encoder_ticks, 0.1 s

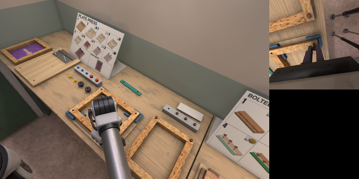R joints 84 101 -78 143 -74 89 -33, 523 -56 79, 0 0 -100, -100 -4 0, 13. Torso joints 596. Base. Camera 390 -248 644, 55 39 -74, 65 -76 8
3008,3197,1161,3670,1207,3055,1668,13,596,0,0,2048

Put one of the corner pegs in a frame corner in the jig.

3009,3195,1154,3674,1200,3052,1670,0,596,0,0,2048
